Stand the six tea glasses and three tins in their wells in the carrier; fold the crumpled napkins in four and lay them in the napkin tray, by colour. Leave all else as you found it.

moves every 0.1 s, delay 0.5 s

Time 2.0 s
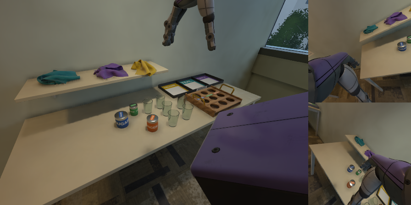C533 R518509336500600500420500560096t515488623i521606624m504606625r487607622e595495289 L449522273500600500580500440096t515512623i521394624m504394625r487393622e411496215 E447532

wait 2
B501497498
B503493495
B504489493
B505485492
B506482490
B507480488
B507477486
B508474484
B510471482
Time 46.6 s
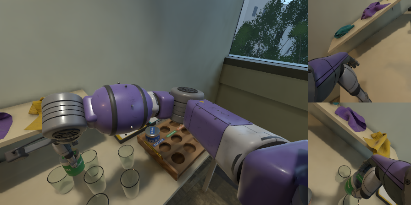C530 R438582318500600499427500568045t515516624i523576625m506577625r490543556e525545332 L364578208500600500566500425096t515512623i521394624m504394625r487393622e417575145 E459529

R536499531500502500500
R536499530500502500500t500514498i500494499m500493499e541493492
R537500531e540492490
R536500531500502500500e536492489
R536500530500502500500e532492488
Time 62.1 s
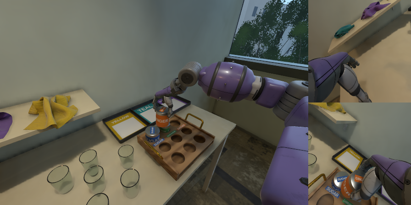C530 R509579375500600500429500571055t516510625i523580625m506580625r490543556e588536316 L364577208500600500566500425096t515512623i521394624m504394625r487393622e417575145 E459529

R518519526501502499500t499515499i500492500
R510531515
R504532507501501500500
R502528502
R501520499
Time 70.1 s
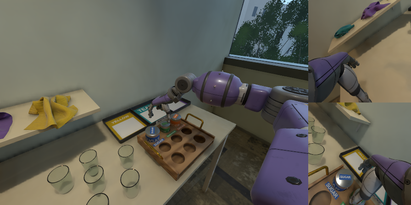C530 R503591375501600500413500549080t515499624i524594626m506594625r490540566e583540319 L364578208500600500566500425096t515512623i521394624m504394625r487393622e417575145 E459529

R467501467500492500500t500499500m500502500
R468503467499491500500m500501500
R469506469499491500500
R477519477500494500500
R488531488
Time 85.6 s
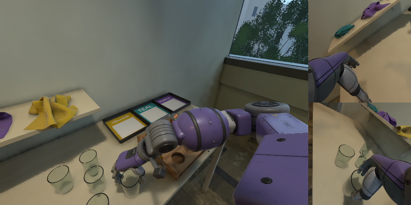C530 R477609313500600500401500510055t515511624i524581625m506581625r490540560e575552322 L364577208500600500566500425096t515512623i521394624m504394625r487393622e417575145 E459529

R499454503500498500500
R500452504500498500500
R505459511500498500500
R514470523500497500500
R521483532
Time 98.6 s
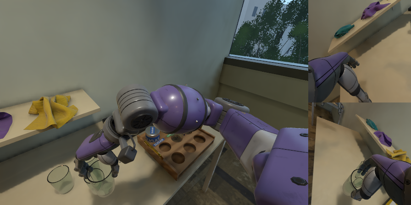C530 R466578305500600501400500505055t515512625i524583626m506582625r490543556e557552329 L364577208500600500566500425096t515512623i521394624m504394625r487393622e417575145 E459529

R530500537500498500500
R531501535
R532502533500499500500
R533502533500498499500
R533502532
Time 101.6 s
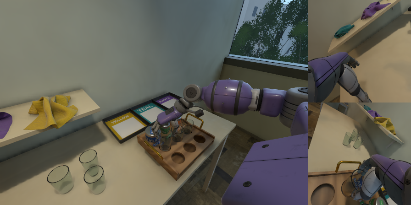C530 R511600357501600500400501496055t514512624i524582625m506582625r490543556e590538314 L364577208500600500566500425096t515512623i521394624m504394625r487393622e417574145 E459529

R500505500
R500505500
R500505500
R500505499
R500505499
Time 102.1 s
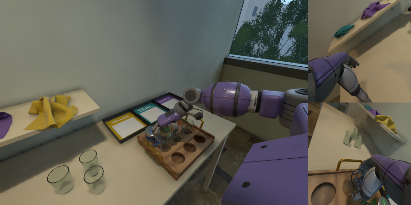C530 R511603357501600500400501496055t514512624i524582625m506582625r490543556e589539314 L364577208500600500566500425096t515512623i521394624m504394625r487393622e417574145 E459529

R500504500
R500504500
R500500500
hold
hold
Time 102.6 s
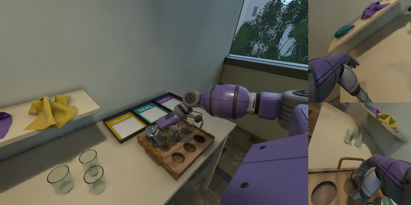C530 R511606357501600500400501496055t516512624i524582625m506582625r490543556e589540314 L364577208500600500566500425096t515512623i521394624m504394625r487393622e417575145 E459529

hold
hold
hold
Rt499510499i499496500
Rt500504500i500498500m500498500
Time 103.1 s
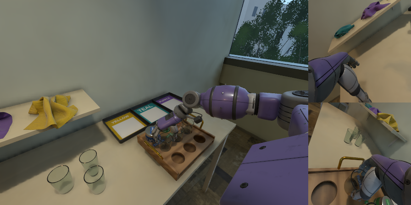C530 R511606357501600500400501496055t516512624i524582625m506582625r490543556e589540314 L364577208500600500566500425096t515512623i521394624m504394625r487393622e417575145 E459529

Rt500499500i500501500m500501500
Ri500501500m500501500
Rt500499500i500502500m500502500
Rt500498500i500502500m500502500
Rt500495500i500504500m500504500
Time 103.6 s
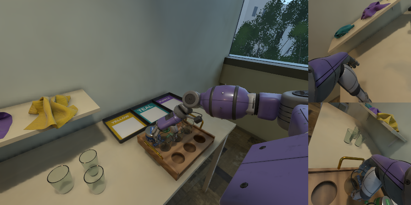C530 R511606357501600500400501496056t516512624i524583625m506582625r490543556e589541314 L364577208500600500566500425096t515512623i521394624m504394625r487393622e417575145 E459529

Rt500493500i500505500m500505500r500498505
Rt500495500i499504500r500497506
Rt499498500r500498507
Rm500501500r500499505
Rr500500504
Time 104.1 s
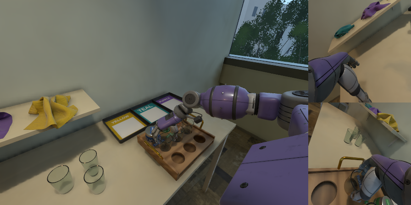C530 R511606357501600500400501496061t516509624i524585625m506585625r490543556e589540314 L364577208500600500566500425096t515512623i521394624m504394625r487393622e417574145 E459529

hold
hold
R500489500
R500477500
R497467498
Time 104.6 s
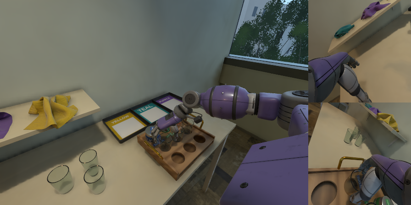C530 R511606357501600500400501496071t515504624i524590625m506589625r490540565e589541314 L364577208500600500566500425096t515512623i521394624m504394625r487393622e417574145 E459529

R491464494t500499500i500501500m500501500
R479473487
R467486480t500499500i500502500m500502500
R462497477t500499500
R459499475t500498500m500502500
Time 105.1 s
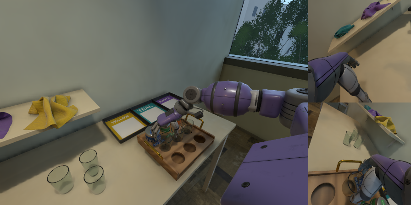C530 R510598356500600501400501496071t515504624i524590625m506590625r490540566e590538314 L364577208500600500566500425096t515512623i521394624m504394625r487393622e417575145 E459529

R460500475i500501500
R459501475500499501500t500498500i500501500m500502500
R461502476i500501500e472516513
R460501476t500498500i500502500
R460501476m500501500
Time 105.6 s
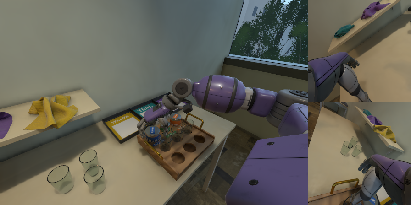C530 R494590346501600500400501496074t515502624i524592625m506592625r490540566e584544318 L364577208500600500566500425096t515512623i521394624m504394625r487393622e417574145 E459529

R460502475t500498500i500502500m500502500
R460501475
R461500475t500499500i500502500m500502500
R460502474t500499500
R463506476
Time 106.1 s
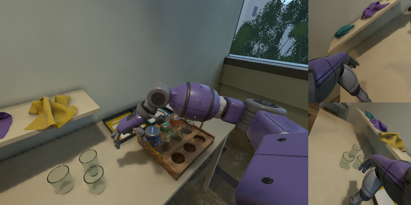C530 R472591333500600500400500496079t515500624i524594625m506594625r490540566e568554325 L364577208500600500566500425096t515512623i521394624m504394625r487393622e417574145 E459529

R472518482
R483529489
R493531495
R498528498
R501521500e504505497
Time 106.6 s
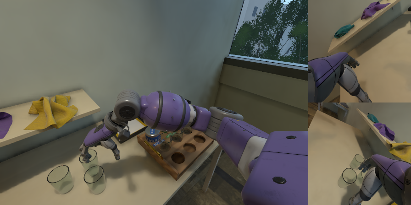C530 R450592319501600500400501496083t515498624i524596625m506596625r490540566e545562328 L364577208500600500566500425096t515512623i521394624m504394625r487393622e417574145 E459529

R501514499
R500507500
hold
hold
hold
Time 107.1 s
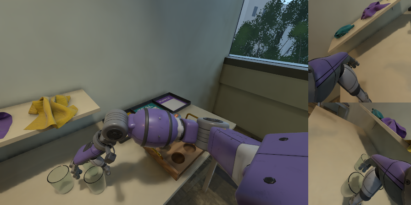C530 R445606316500600500400500496083t515497624i524596625m506596625r490540566e542569325 L364577208500600500566500425096t515512623i521394624m504394625r487393622e417575145 E459529

Rt500507500i500494500m500494500
Rt500513500i500488500m500489500
Rt500513500i500488500m500488500
Rt500511500i500489500m500488500
Rt500504500i500499500m500499500
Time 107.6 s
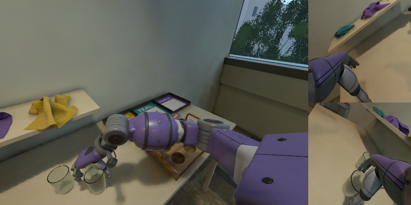C530 R446609316500600500400500496083t515497624i524596625m506596625r490540566e543570325 L364577208500600500566500425096t515512623i521394624m504394625r487393622e417575145 E459529

Rt501508500i500497500m500498500r500500498
Rt501512499i500496500m500496499r500500497
Rr500500497
Rt500511499i499493500m500493499r500500497
Rt500511499r500500497
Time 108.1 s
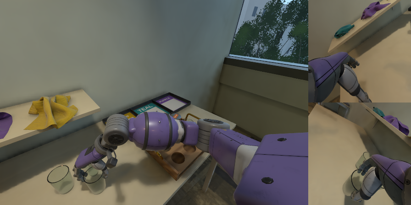C530 R446609316500600500400500496057t515510624i524582625m506583625r490540566e543570325 L364577208500600500566500425096t515512623i521394624m504394625r487393622e417575145 E459529

Rr500500497
Rr500501497
hold
R500494500r500501498
R500484500
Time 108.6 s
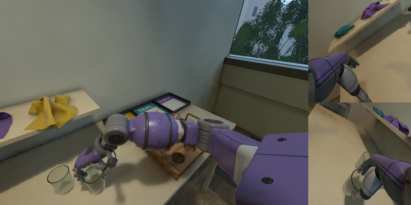C530 R446609316500600500400500496055t515513624i524582626m506583625r490540561e543570325 L364577208500600500566500425096t515512623i521394624m504394625r487393622e417575145 E459529

R500472500r500501498
R500462500
R501456501
R501454501
R508460504
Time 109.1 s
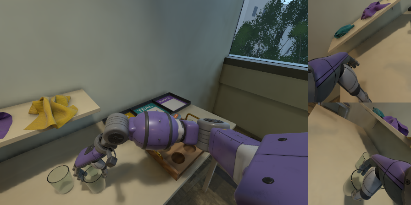C530 R446607316500600500400500496055t515513624i524582626m506583625r490541558e543569325 L364577208500600500566500425096t515512623i521394624m504394625r487393622e417575145 E459529

R520469510
R532480515
R538492518
R541498519
R542499519e546485492
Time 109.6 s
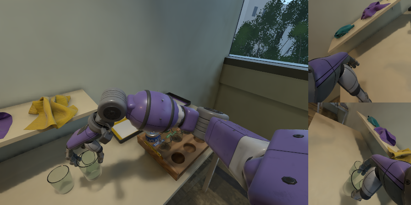C530 R447584317500600501400500496055t515513624i524582626m506583625r490542556e541560329 L364578208500600500566500425096t515512623i521394624m504394625r487393622e417575145 E459529

R542499519
R543500520
R542500520
R541499520
R542499520
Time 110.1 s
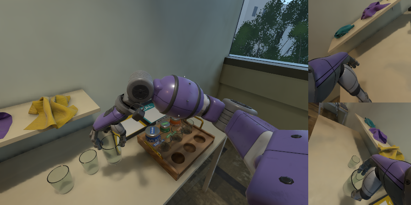C530 R465578325500600501400500496055t515513624i524582626m506583625r490542556e557555328 L364577208500600500566500425096t515512623i521394624m504394625r487393622e417575145 E459529

R542500520
R540500519
R542499521
R541499520
R542500520
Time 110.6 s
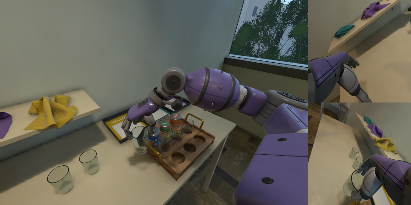C530 R491578337500600501400500496055t515513624i524582626m506583625r490542556e584541318 L364577208500600500566500425096t515512623i521394624m504394625r487393622e417575145 E459529

R541501520
R541501521
R540501521
R541502521
R541502521
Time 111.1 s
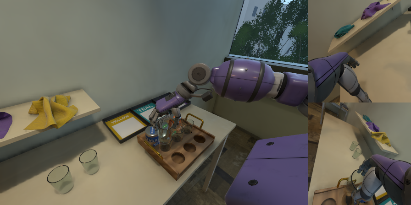C530 R511578347500600501400500496055t515513624i524582626m506583625r490542556e594530309 L364577208500600500566500425096t515512623i521394624m504394625r487393622e417575145 E459529

R540502521
R542502521
R542503521
R533511517
R522524511
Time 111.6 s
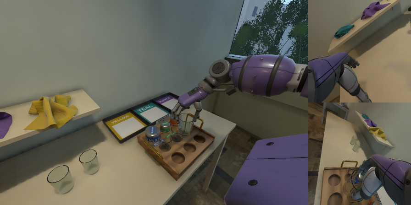C530 R536579359499600500400499495055t515513624i524582626m506583625r490542556e599522303 L364577208500600500566500425096t515512623i521394624m504394625r487393622e417575145 E459529

R511530506
R504529502
R500524500
R499517500
R499511500
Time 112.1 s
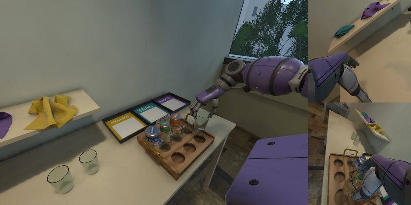C530 R554583369499600500400499495055t515512624i524582626m506583625r490542556e598524304 L364577208500600500566500425096t515512623i521394624m504394625r487393622e417574145 E459529

hold
hold
hold
hold
hold
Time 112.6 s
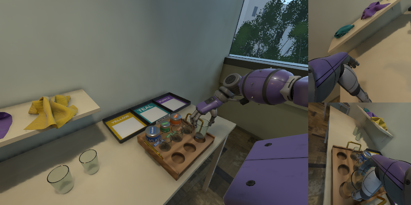C530 R556596370500600500400500496055t515512624i524582626m506583625r490542556e597528306 L364577208500600500566500425096t515512623i521394624m504394625r487393622e417574145 E459529

R501502500
R502504500
R502504500
R501504500
R500505500
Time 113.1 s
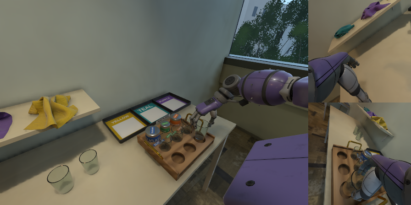C530 R556596370500600500400500496055t515512624i524582626m506583625r490542556e597528306 L364577208500600500566500425096t515512623i521394624m504394625r487393622e417574145 E459529

R500506500
R500505500
R500505500
R500505500
R500504500
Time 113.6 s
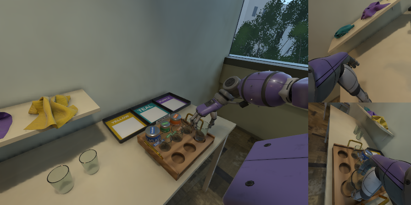C530 R556599370500600500400500496055t515512624i524582626m506583625r490542556e597529307 L364577208500600500566500425096t515512623i521394624m504394625r487393622e417574145 E459529

R500504500
R500505500
R500505500
R500505500
R500505500
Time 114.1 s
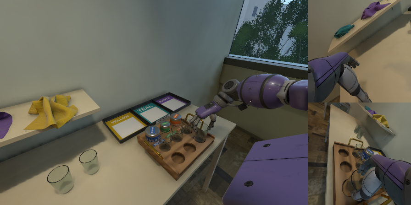C530 R557602370500600500400500496055t515512624i524582626m506583625r490542556e596530307 L364577208500600500566500425096t515512623i521394624m504394625r487393622e417574145 E459529

R500504500
R500504500
R500505500
R500505500
R500505499
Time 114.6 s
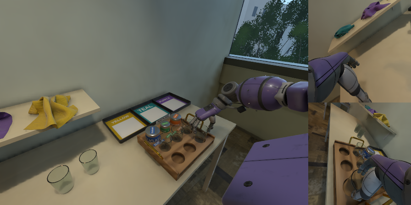C530 R556604370500600500400500496055t515512624i524582626m506583625r490542556e596530308 L364577208500600500566500425096t515512623i521394624m504394625r487393622e417574145 E459529

R500499500
hold
hold
hold
hold
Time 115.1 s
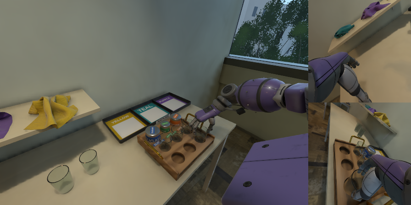C530 R557606370500600501400500496055t515512624i524582626m506583625r490542556e595531309 L364577208500600500566500425096t515512623i521394624m504394625r487393622e417574145 E459529

hold
R499500499t500506500i500497500m500497500
Rt501500500i500499500m500499500
R500500500t500499500i500501500m500501500
Rt500499500i500502500m500502500
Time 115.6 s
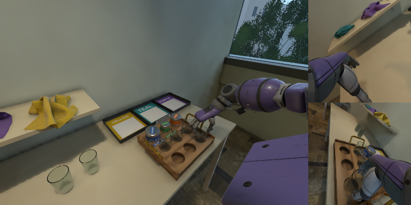C530 R557606370500600500400500496055t515512624i524582626m506583625r490542556e595531308 L364577208500600500566500425096t515512623i521394624m504394625r487393622e417574145 E459529

Rt500499500i500503500m500503500
Rt500498500i500503500m500503500
Rt500493500i500506500m500506500r500499504
Rt500494500m500504500r500499505
Rr500499505
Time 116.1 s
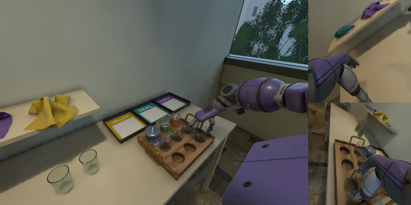C530 R556606370500600500400500496058t515510624i524583626m506584625r490542556e595531308 L364577208500600500566500425096t515512623i521394624m504394625r487393622e417574145 E459529

Rr500499505
Rr500499505
hold
hold
R500489500500501500500
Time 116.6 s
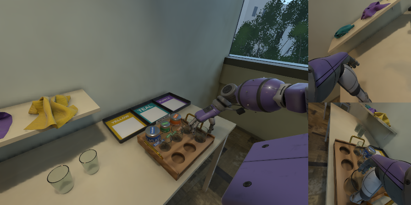C530 R556606370500600500400500496070t515504624i524590626m506590625r490541561e595531308 L364577208500600500566500425096t515512623i521394624m504394625r487393622e417574145 E459529

R500477499500502500500
R497467497500504500500
R491464495500504500500m500501500
R478474491500504500500
R465486486499505500500t500499500i500501500
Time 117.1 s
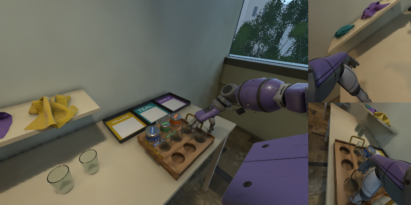C530 R556606370500600500400500496071t515504624i524590626m506590625r490540566e595531308 L364577208500600500566500425096t515512623i521394624m504394625r487393622e417574145 E459529

R459495484499505500500
R457499484500504501500t500499500i500501500m500501500
R457500483500504501500
R456500482500504501500t500499500i500501500m500501500
R456500483500504500500
